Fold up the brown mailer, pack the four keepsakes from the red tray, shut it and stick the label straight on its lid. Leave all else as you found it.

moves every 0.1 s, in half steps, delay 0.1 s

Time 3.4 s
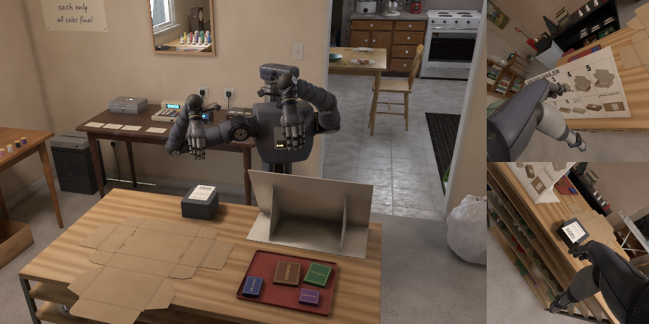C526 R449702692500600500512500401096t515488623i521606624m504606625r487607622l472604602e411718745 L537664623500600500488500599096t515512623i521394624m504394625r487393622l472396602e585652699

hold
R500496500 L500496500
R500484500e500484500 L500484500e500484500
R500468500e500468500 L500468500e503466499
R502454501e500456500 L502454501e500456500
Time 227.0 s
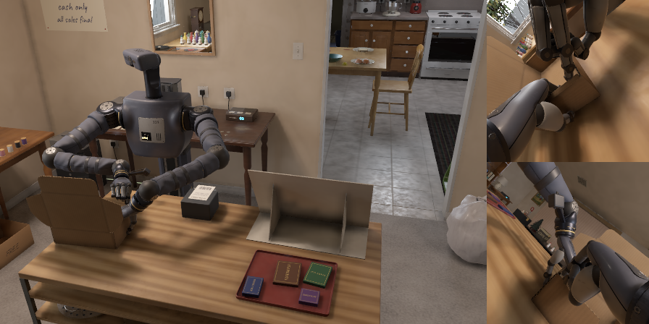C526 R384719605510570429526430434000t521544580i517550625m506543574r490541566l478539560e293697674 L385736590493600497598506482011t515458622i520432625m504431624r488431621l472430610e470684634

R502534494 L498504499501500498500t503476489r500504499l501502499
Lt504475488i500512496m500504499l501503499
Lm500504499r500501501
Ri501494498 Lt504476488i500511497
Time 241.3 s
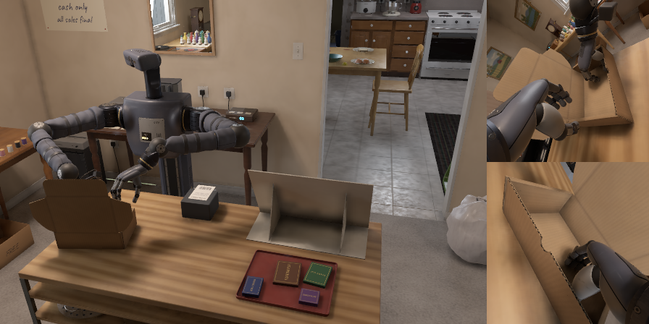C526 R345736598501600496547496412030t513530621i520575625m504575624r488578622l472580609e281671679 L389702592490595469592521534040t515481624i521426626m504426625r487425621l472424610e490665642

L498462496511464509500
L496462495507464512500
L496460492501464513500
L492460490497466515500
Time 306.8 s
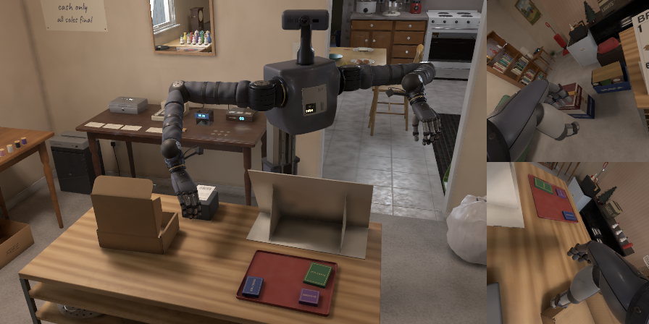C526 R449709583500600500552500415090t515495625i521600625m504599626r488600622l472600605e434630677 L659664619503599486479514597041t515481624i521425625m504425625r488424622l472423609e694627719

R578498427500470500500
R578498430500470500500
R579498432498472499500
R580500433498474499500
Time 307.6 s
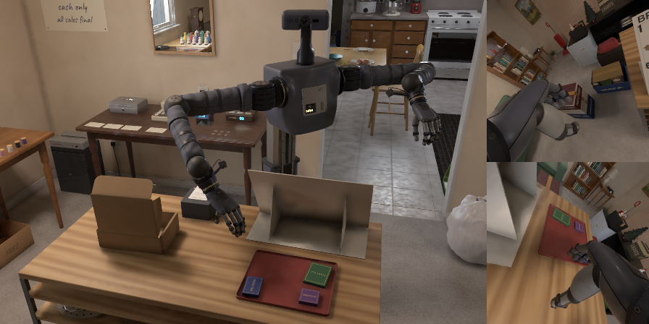C526 R484710554500600500581500441090t515495625i521600625m504599626r488600622l472600605e435632637 L659664619503599486479514597041t515481624i521425625m504425625r488424622l472423609e694627719

R594512452498490499500
R596514453498492499500
R595514451498492499500
R595516451500492500500
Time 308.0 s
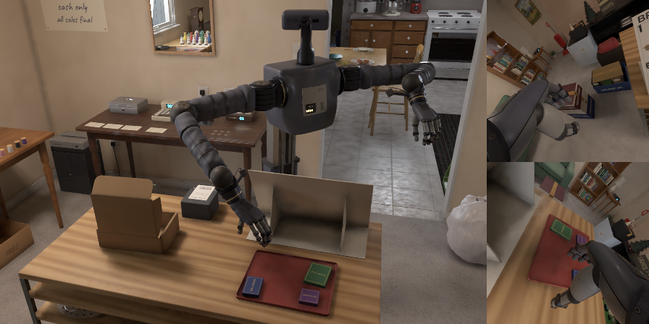C526 R505713544501600500585499447090t515495625i521600625m504599626r488600622l472600605e443632618 L659664619503599486479514597041t515481624i521425625m504425625r488424622l472423609e694627719

R595520451500492500500
R594518452498492499500
R592518453497492501500e573504431
R592518453497492501500
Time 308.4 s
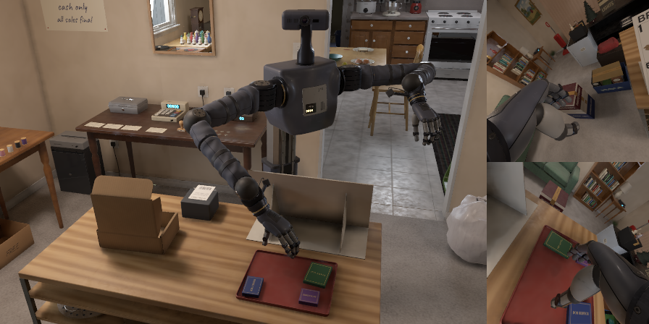C526 R525717533501600500588499453090t515495625i521600625m504599626r488600622l472600605e457634600 L659664619503599486479514597041t515481624i521425625m504425625r488424622l472423609e694627719

R594516452498492499500
R594518457500492500500
R585516458500494500500
R554510473
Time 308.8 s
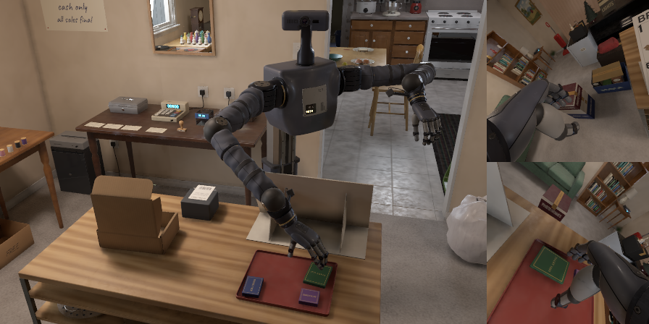C526 R545721523501600500591500458090t515495625i521600625m504599626r488600622l472600605e475637587 L659664619503599486479514597041t515481624i521425625m504425625r488424622l472423609e694628719

hold
R500498500
hold
R497504501
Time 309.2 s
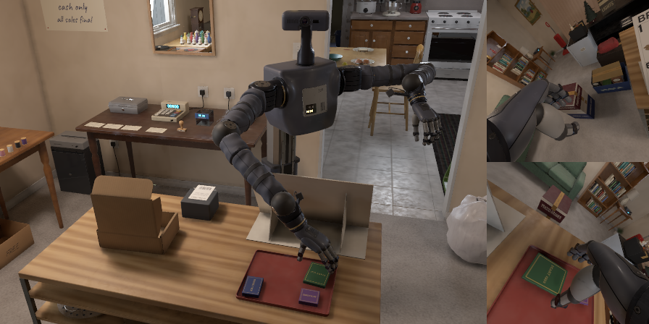C526 R549722521501600500591499459090t515495625i521600625m504599626r488600622l472600605e482639584 L659664619503599486479514597041t515481624i521425625m504425625r488424622l472423609e694628719

R497526501
R498546503e510520499
R496554507e513524499
R494550506
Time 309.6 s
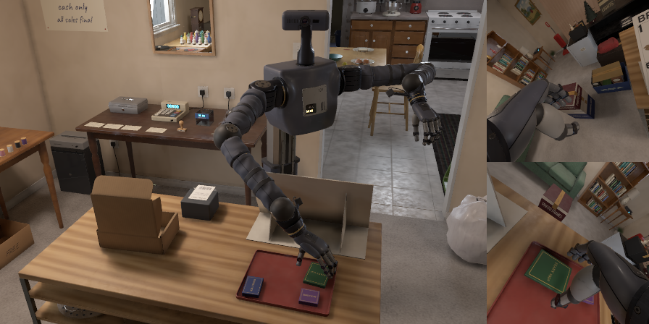C526 R549728521501600500591499459090t515495625i521600625m504599626r488600622l472600605e482642584 L659664619503599486479514597041t515481624i521425625m504425625r488424622l472423609e694628719

R495538504
R499524502
R503510499
R502504501
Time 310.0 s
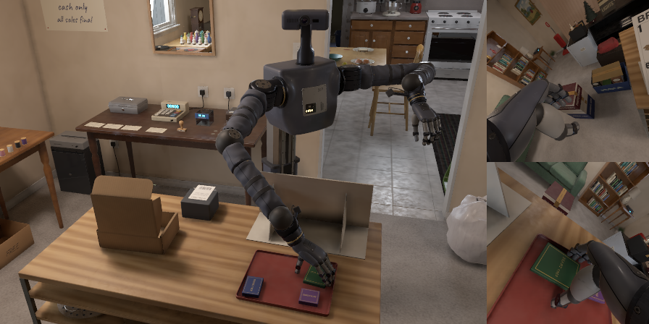C526 R548735522501600500591499459090t515495625i521600625m504599626r488600622l472600605e484647584 L659664619503599486479514597041t515481624i521425625m504425625r488424622l472423609e694627719

hold
hold
hold
hold
Rt500508500i500490501m500492500r500492500l500495503
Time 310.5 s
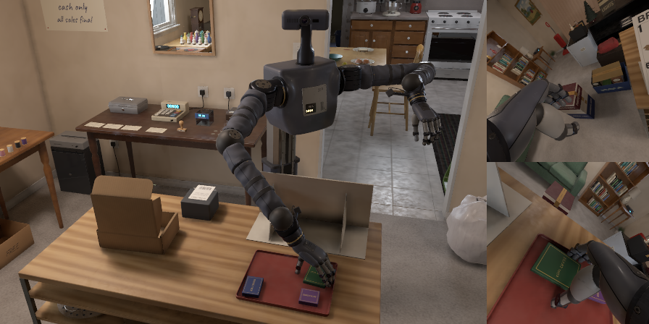C526 R548735522501600500591499459090t515495625i521600625m504599626r488600622l472600605e485647584 L659664619503599486479514597041t515481624i521425625m504425625r488424622l472423609e694627719

Rt500511500i500487501m500489500r500488500l500492504
Rt500510500i500488500m500489500r500489500l500490504
Rt500510500i500491500m500488500r500489500l500489502
Rt500499500i500502500m500492500l500491501
